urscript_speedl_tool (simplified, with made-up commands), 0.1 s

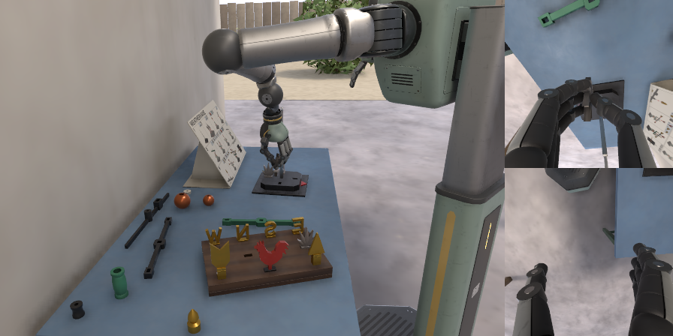R 487 256 1610, 0 100 0, -99 0 16, 126, tips 0 -75 145, 23 74 147, 0 74 147, -23 74 147. L 70 443 1192, 8 99 15, -89 1 46, 5, tips 0 10 144, 23 -7 145, 0 -13 147, -23 -10 145. Base. Camera 609, -1 36 93, 100 2 0

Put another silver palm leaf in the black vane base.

right: speedl(in_tool([0.000, 0.000, 0.000, 0.00, 0.00, 0.00]), a=5)
right: rq_move(0)
right: set_thumb([0.000, 0.000, 0.000])
right: set_index([0.000, 0.000, 0.000])
right: set_middle([0.000, 0.000, 0.000])
right: set_ring([0.000, 0.000, 0.000])
left: speedl(in_tool([-0.151, 0.037, 0.072, -0.05, 0.01, -0.41]), a=5)
left: rq_move(255)
left: set_thumb([0.000, 0.000, 0.000])
left: set_index([0.000, 0.015, -0.001])
left: set_middle([0.000, 0.009, -0.005])
left: set_ring([0.000, 0.000, 0.000])
set_base([0.000, 0.000, 0.00])
